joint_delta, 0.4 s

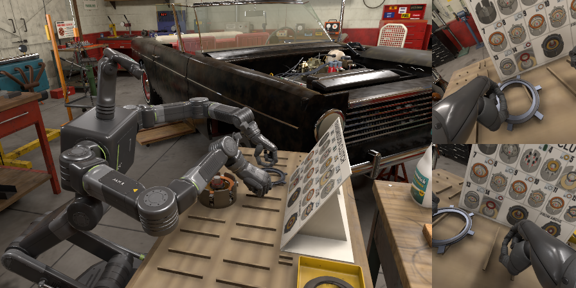R joints 95 32 -76 99 -129 78 -94, 619 -68 49, 6 29 -95, 97 -24 -1, 0, tips 17 42 106, 19 52 107, 7 44 68, -10 41 61, -21 40 55. L joints 100 39 -84 89 71 -58 54, 650 120 46, -3 -30 -95, -100 10 0, 0, tips 17 -42 106, 19 -50 107, 7 -43 69, -10 -41 61, -21 -41 55. Torso joints 148. Base. Camera 589 -1014 642, -11 91 -40, 99 11 -3

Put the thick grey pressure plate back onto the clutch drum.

R498409483416473486511500t501501499i500500500m500500501r500499501l500500501 L482535509451549529404500t501499499i500502499m500500500r500500500l500500500 T502 B500500500
